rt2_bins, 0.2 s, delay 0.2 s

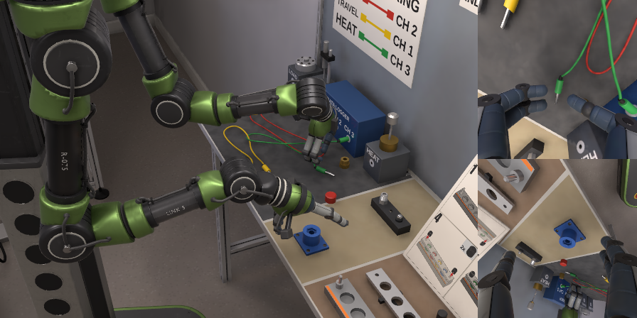R 490 -128 111, 40 30 -87, -90 31 -31, 126, tips 0 -75 146, 12 74 147, -12 74 147. L 567 191 53, 0 -1 -100, 61 79 0, 26, tips 0 22 130, 12 -21 131, -12 -21 130. Base. Camera 314 -1042 989, 2 80 -60, 100 -4 -2

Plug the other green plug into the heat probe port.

0 128 128 128 128 128 128 0 128 128 128 128 128 128 128 128 128 128 128 128 128 128 128 201 128 128 128 128 128 128 128 128 128 128 128 128
